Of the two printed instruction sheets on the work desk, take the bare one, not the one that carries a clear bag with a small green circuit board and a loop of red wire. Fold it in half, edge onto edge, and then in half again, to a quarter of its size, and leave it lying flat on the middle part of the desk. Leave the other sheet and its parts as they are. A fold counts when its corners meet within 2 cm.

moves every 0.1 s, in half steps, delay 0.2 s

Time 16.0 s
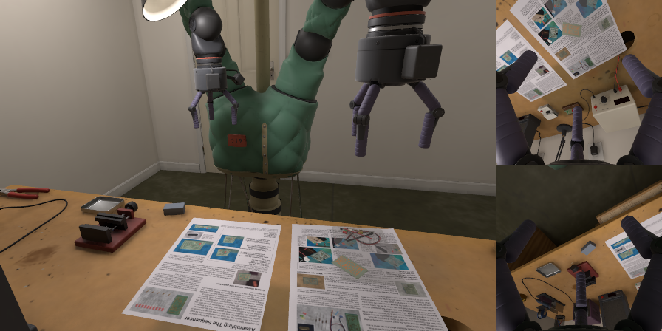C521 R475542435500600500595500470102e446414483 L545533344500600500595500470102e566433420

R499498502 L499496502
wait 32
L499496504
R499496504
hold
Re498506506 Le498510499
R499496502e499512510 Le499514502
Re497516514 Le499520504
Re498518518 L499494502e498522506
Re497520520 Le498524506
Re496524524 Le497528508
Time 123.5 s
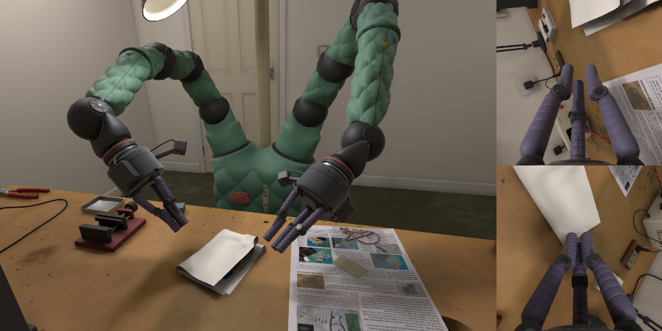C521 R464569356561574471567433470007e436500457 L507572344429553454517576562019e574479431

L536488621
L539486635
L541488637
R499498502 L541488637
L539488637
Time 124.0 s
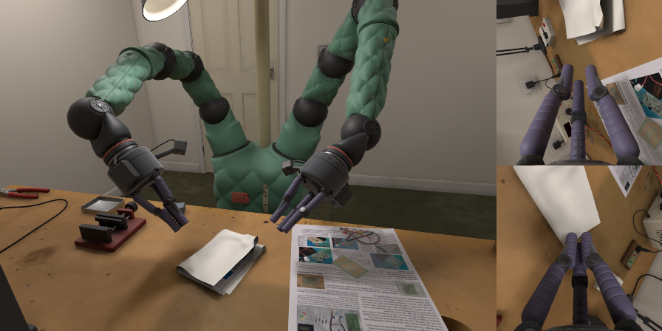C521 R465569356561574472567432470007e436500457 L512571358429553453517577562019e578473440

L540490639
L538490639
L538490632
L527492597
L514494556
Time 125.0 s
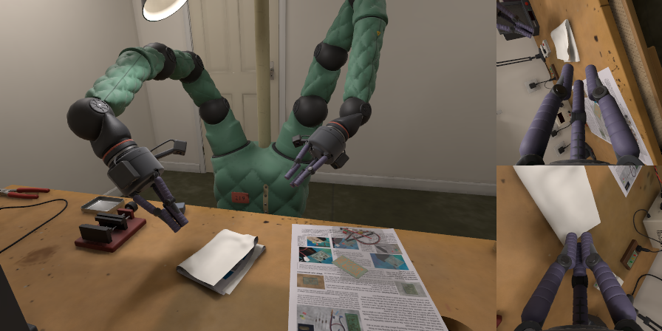C521 R464569356561574472567433470007e436500457 L523569396429553453517577562019e584463469

R516542510500520500500
R521560512500524500500
R520558509500524500500
R518550504
R515540499
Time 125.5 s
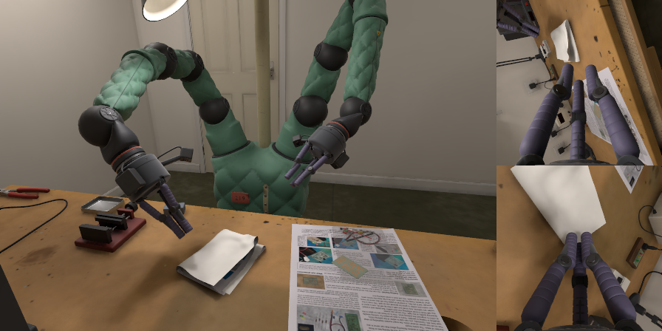C521 R466574357559574467565433465007e437500459 L523569397429553454517576562019e584463469

R514532496
R512526496
R510524497
R508522496
R507518498
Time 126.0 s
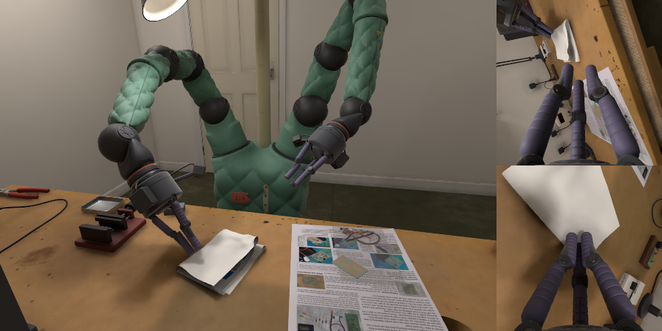C521 R469583356557574463562433460007e438502459 L523569396429553454517576562019e584463469

R504514499
hold
R501502503
R501490503
R501476503
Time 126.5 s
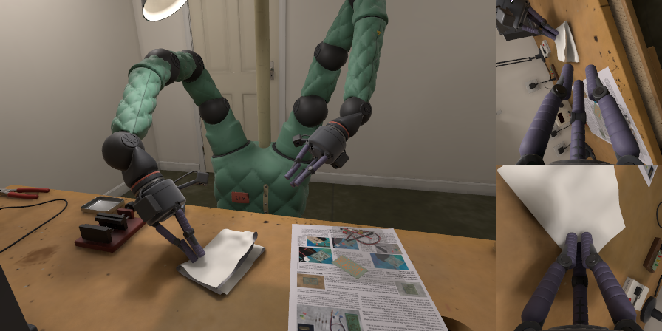C521 R471586355557574463562433460007e439504458 L523569397429553454517576562019e584463469

R499460502
R497448501
R490448499
R479452495
R460462488
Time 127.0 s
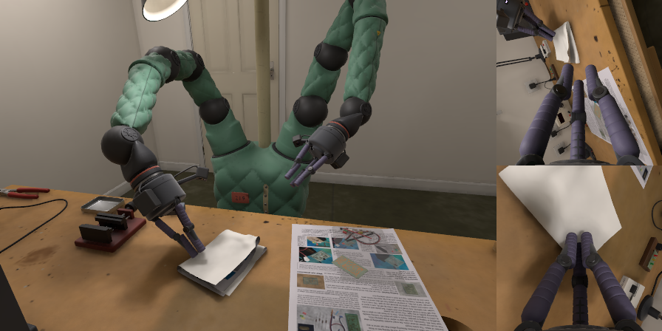C521 R471583355556574463562433460007e439502458 L523569396429553454517576562019e584463469

R448474484
R456484487
hold
R488494498
hold
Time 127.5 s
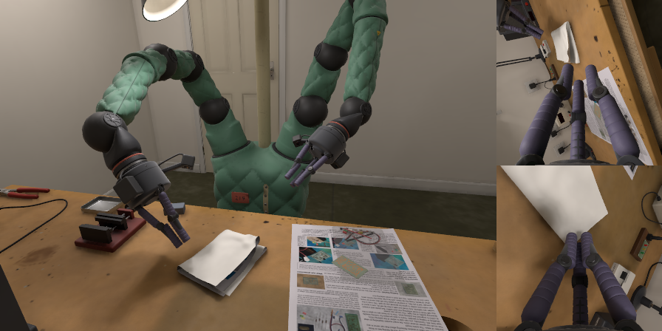C521 R464576353557574463562433460007e437501458 L523569396429553454517576562019e584463469

hold
hold
R506514494498504499500
R513528488498506499500
R517538487500506500500e512530485
